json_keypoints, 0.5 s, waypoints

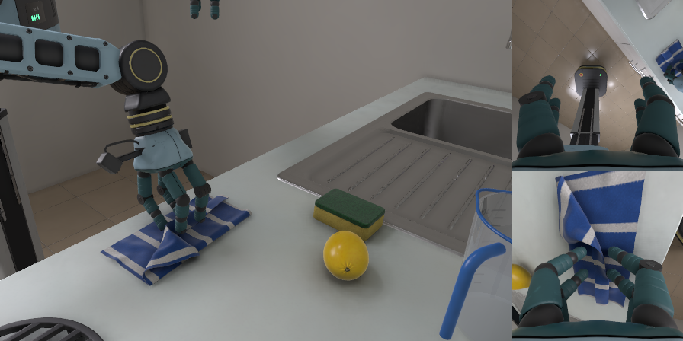R 433 -432 22, 24 -24 -94, -68 66 -34, 28, tips 19 -22 131, 19 22 131, -19 22 131, -19 -22 131. L 467 -86 284, 0 0 -100, 0 -100 0, 112, tips 19 66 131, 19 -66 131, -19 -66 131, -19 66 131. Camera 490 -929 359, 10 88 -46, 100 -9 4
{"right": {"points": [404.2, -403.8, 135.1, 449.3, -447.9, 30.3, 417.0, -416.5, 14.1], "thumb": [18.8, -22.4, 130.9], "index": [18.6, 21.6, 130.8], "middle": [-18.6, 21.8, 130.7], "ring": [-18.6, -22.0, 130.9]}, "left": {"points": [467.7, -86.1, 403.7, 467.5, -151.8, 283.6, 467.3, -20.1, 283.9], "thumb": [18.6, 66.1, 131.0], "index": [18.6, -66.1, 131.0], "middle": [-18.6, -66.1, 131.0], "ring": [-18.6, 66.1, 131.0]}}

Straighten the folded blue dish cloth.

{"right": {"points": [400.5, -404.2, 166.8, 452.9, -451.5, 64.7, 409.1, -410.9, 43.2], "thumb": [18.8, -29.7, 131.1], "index": [18.6, 30.4, 130.6], "middle": [-18.6, 30.2, 130.7], "ring": [-18.6, -30.5, 130.9]}, "left": {"points": [467.5, -86.0, 403.8, 467.4, -151.7, 283.8, 467.2, -20.0, 283.9]}}
